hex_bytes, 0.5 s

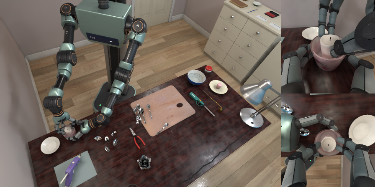R -383 1006 461, 11 98 -18, -86 0 -51, 38, tips 0 -27 144, 12 30 146, -12 26 145. L -382 1046 458, -91 36 -22, -24 -1 97, 69, tips 0 46 146, 12 -41 146, -12 -41 146. Camera 1830, 5 80 60, 100 -7 0

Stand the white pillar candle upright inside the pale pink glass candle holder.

81C8077698008008007BB80077880280082780080087D802800800800800800800914800800800800800800800800800
